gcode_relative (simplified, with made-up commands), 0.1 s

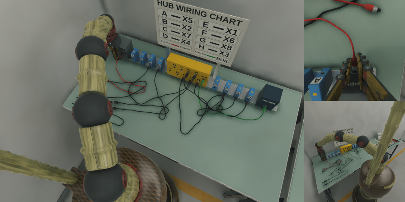R 688 445 920, -1 0 -100, 1 100 0, 14. Base. Camera 76 -202 1923, 37 27 -89, 44 -89 -9

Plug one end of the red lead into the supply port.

G91 G1 X2.3 Y-0.1 Z0.5 A0.0 B0.0 C0.0 S7.8
